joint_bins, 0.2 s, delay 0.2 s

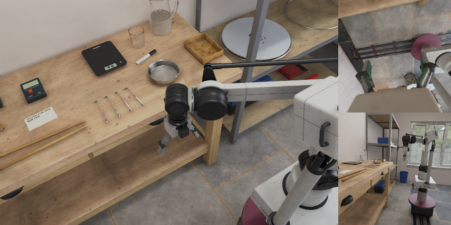R joints -57 5 94 0 90 57, 331 463 1001, 0 0 -100, 0 -100 0, 126. Torso joints 60. Camera -201 778 1958, 55 -30 -78, -51 -86 -4

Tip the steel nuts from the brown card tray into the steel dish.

128 128 125 128 128 128 255 117
